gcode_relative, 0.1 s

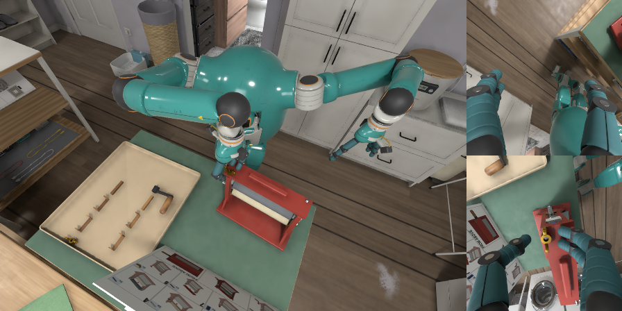R 442 23 237, 0 0 -100, -88 48 0, 42, tips 0 -30 145, 12 29 146, -12 30 146. L 240 420 182, 0 0 -100, 42 -91 0, 126, tips 0 75 145, 12 -74 147, -12 -74 147. Base. Camera 777 82 782, -58 -9 -81, -21 98 5

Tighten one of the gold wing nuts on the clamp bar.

T1 G91 G1 X0.0 Y0.0 Z0.0 A0.0 B0.0 C0.0 S33.6
T1 M100 (thumb) 0.0 1.0 0.0
